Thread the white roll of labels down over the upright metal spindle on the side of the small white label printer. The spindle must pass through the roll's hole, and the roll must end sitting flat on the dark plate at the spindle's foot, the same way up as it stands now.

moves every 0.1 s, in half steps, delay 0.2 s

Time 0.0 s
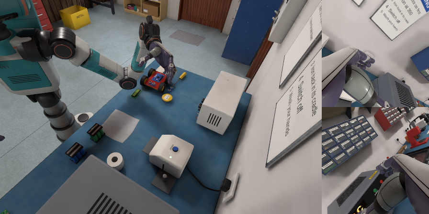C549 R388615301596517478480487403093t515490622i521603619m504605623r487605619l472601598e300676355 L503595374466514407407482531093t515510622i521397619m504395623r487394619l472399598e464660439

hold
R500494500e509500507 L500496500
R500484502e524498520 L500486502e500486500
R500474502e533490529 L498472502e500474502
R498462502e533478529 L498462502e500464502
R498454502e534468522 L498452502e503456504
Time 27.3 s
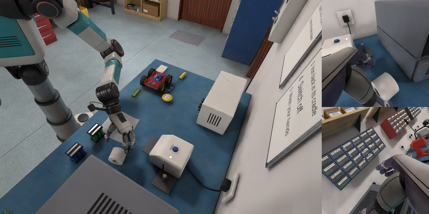C549 R388575301596517478480487403093t515490622i521603619m504605623r487605619l472601598e323641374 L465666338480585451411505545090t515505622i521401620m504400623r487400620l472402600e442630455

L498500502497476505500
L498500502497476505500
L498500502497476505500
L498500502497476505500
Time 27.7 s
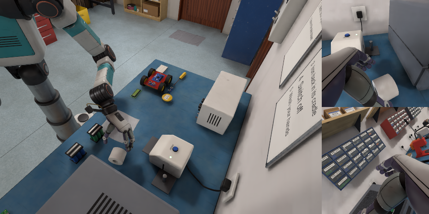C549 R388575301596517478480487403093t515490622i521603619m504605623r487605619l472601598e323641374 L465665338486583446404502528090t515505622i521401620m504400623r487400620l472402600e431636452

L498500502498478502500
L498500500498486502500
hold
L500498500500500500500
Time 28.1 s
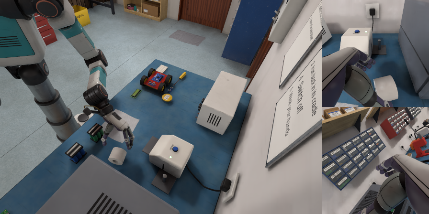C549 R388575301596517478480487403093t515490622i521603619m504605623r487605619l472601598e323641374 L465665339492582443401500513090t515505622i521401620m504400623r487400620l472402600e422640448

hold
hold
hold
L501518496t500498500i500502501m500502500r500502500
L501536492500498500500t500496500i500505501m500505500r500505500l500501501
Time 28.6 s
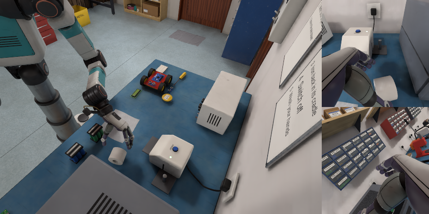C549 R388575301596517478480487403093t515490622i521603619m504605623r487605619l472601598e323641374 L465665339492582443401500512090t515505622i521401620m504400623r487400620l472402600e422640448

L500540490t500496500e492506491
L501538492500498498500t500499500i500499500m500499500l500502501e495504493
L501532494t500498500i499500500m500501500l500503501
L499526492i500501500m500501500l500502501
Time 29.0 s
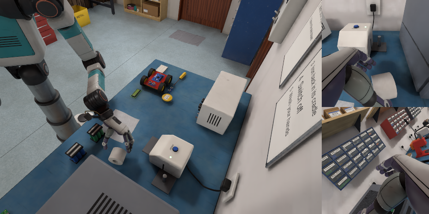C549 R388575301596517478480487403093t515490622i521603619m504605623r487605619l472601598e324641374 L466673337493582443401500511082t515502622i521405621m504404623r488404620l472403601e420641446

L497522492
L499520492l500501500
L499510496l500501500
hold
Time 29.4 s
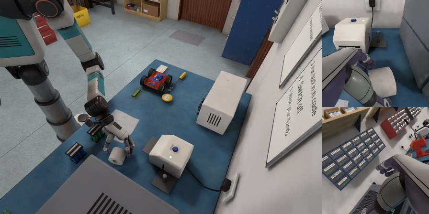C549 R388575301596517478480487403093t515490622i521603619m504605623r487605619l472601598e324641374 L465679335494582443401500511080t515500622i521406621m504405623r488405620l472405602e418642444

Ll500501501
Lt500499500i500511502m500501500r500501500l500495498
Lt500496500i500514502m500505500r500504500l500497499
Lr500504500l500501500
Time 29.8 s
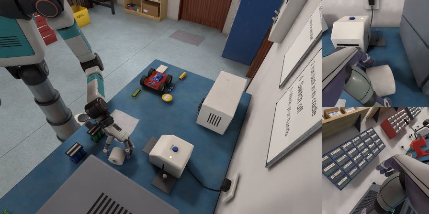C549 R388575301596517478480487403093t515490622i521603619m504605623r487605619l472601598e324641374 L465680335494582443401500511079t515500622i521406621m504405623r488405620l472406602e418642444

L500500500t500496500m500505500r500504500l500503502
Lt500496500m500505500r500504500l500502501
Lm500505500r500504500
Lt500502500i500496500m500505500r500504500l500502501
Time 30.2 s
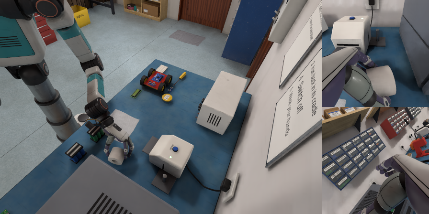C549 R388575301596517478480487403093t515490622i521603619m504605623r487605619l472601598e324641374 L465680335494582443401500511065t515496622i521419623m504411623r488410620l472406602e418642444

Lm500505500r500504500l500504502
Li500496500m500505500r500504500
Li500497500m500505500r500505500l500504502
Li500497500m500505500r500505500l500504501
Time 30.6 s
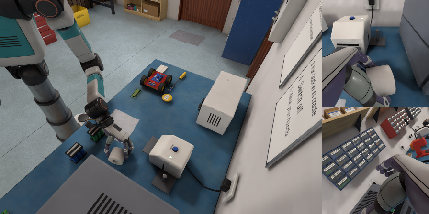C549 R388575301596517478480487403093t515490622i521603619m504605623r487605619l472601598e324641374 L465680335494582443401500511066t515497622i521415623m504417623r488415620l472409603e418642444

Lm500506500r500505500l500504501
Lt500494500i500501500m500501500r500502500l500505502
Lt500486499i499505500m500502499r500501500l500506502
Lt500480499i499509501m500504499
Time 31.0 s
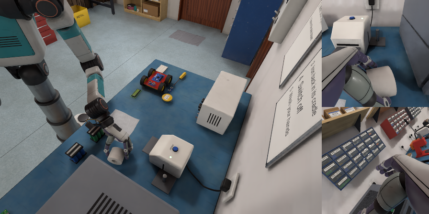C549 R388575301596517478480487403093t515490622i521603619m504605623r487605619l472601598e324641374 L465680335494582443401500511066t516498622i521412623m504421623r488421620l472414605e418642444

Lm500509498r500503500
Lt499483498i500509500m500515497r500505499l501502500
Ll501504501
Lt498482497i500507499r501505499
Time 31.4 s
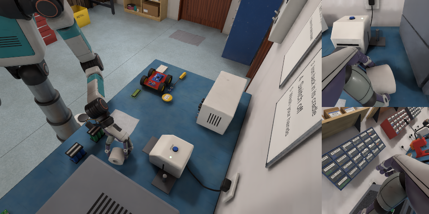C549 R388575301596517478480487403093t515490622i521603619m504605623r487605619l472601598e324641374 L465680335494582443401500511059t517492623i521417624m504418623r487420620l472419607e418642444

Li500506500m501513498r501504500
L500496502
L502480500
L504462497504502499500
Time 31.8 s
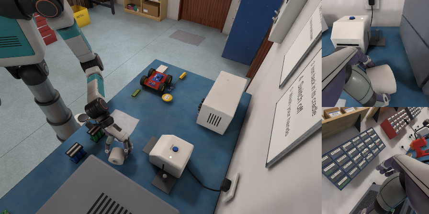C549 R388575301596517478480487403093t515490622i521603619m504605623r487605619l472601598e324641374 L465680335494582443401500511058t517492623i521418623m503419624r487421619l473423607e418642444

L507452491511506492500
L511452484519512482500t496483497m501514497
L517452481526518477500e562492469
L521454480530520474500e569488466
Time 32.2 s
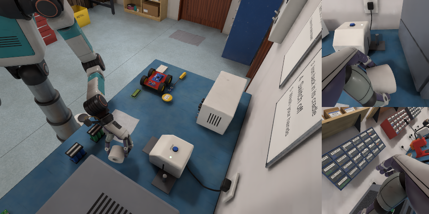C549 R388575301596517478480487403093t515490622i521603619m504605623r487605619l472601598e324641374 L467672333496585448401504514058t517491623i521418623m504418624r487420620l473423607e423641441

L526456483532520472500e565484462
L528458485532520472500
L529460489532520474500
L531462493532520474500
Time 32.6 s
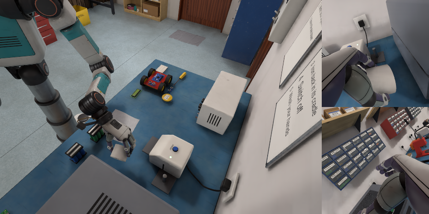C549 R388575301596517478480487403093t515490622i521603619m504605623r487605619l472601598e324641374 L472662330508595469407519532058t516491623i521418623m504418624r487420620l473423607e438638433

L534462494530520473500
L534464494530520473500
L534470494532520474500
L534474494532520474500
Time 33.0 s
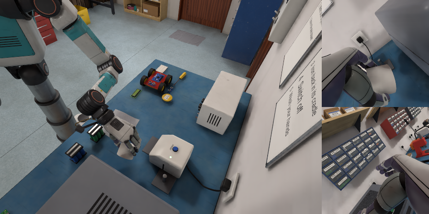C549 R388575301596517478480487403093t515490622i521603619m504605623r487605619l472601598e323641374 L480654329526596490418527551058t516491623i521418623m504418624r487420620l473423607e450632427

L535476492530520473500
L534480488530520473500
L535486482530520473500
L534492476530520473500e534470472
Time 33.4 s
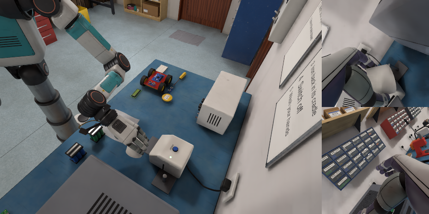C549 R388575301596517478480487403093t515490622i521603619m504605623r487605619l472601598e323641374 L489648328545589508434528569058t516491623i521418623m504418624r487420620l473423607e459626422

L532498472530520474500
L531500470528518475500
L527504469526518477500
L523506472523516480500
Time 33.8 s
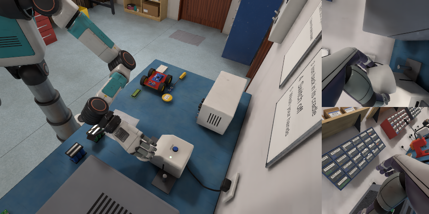C549 R388575301596517478480487403093t515490622i521603619m504605623r487605619l472601598e324641374 L497647323564574519451521584058t516491623i521418623m504418624r487420620l473423607e465621415

L522508472519514482500t496483497
L520510474516512485500
L520514474509506492500
L521516478
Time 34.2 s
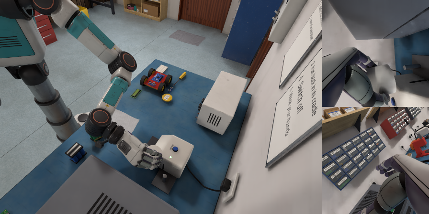C549 R388575301596517478480487403093t515490622i521603619m504605623r487605619l472601598e324641374 L503648316577559523463512592058t516491623i521418623m504418624r487420620l473423607e466619409

L512510488500502500500
hold
L500498500
hold
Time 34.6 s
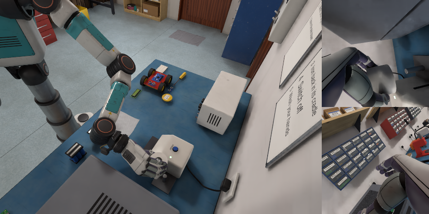C549 R388575301596517478480487403093t515490622i521603619m504605623r487605619l472601598e324641374 L507651312579557523466510593058t515491623i521418623m504418624r487420620l473423607e465619406

L502502498
L513516494500500502500
L526530487502498502500
L530540485504498501500
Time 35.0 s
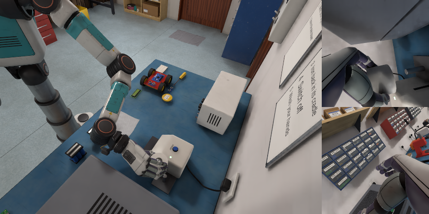C549 R388575301596517478480487403093t515490622i521603619m504605623r487605619l472601598e324641374 L508652312579557523466510593058t515491623i521418623m504418624r487420620l473423607e465619406

L526544487503500504500
L515540495
L504536501500502500500
L498530502
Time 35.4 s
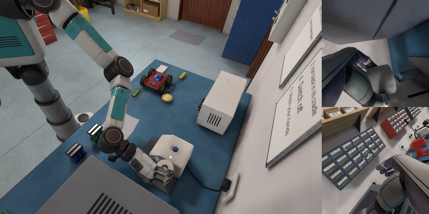C549 R388575301596517478480487403093t515490622i521603619m504605623r487605619l472601598e324641374 L514661309577558525464507593058t515491623i521418623m504418624r487420620l473423607e462620401

L498528500
L500530500
L500534500
L498538500
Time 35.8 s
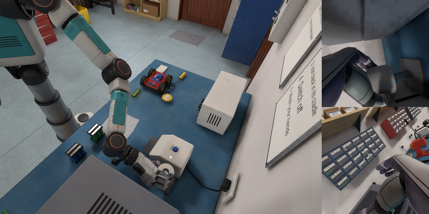C549 R388575301596517478480487403093t515490622i521603619m504605623r487605619l472601598e324641374 L514668309578558524465507593058t515491623i521418623m504418624r487420620l473423607e460621400

L498536502
L500528500
L500518500
L500512500
